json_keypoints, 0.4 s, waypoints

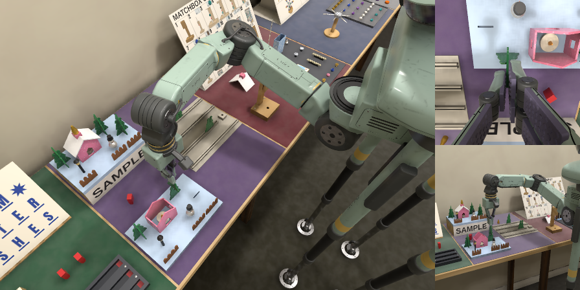R 590 296 140, 0 0 -100, 21 98 0, 2. Base. Camera 305 590 827, 25 -52 -82, -90 -44 0
{"arm": {"points": [590.1, 295.6, 260.2, 587.8, 284.9, 140.2, 592.4, 306.5, 140.2]}, "base": [0.0, 0.0, 0.000]}

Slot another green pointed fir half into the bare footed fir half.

{"arm": {"points": [590.0, 295.6, 249.7, 587.9, 285.9, 129.7, 592.1, 305.5, 129.8]}, "base": [-0.1, -0.2, 0.000]}
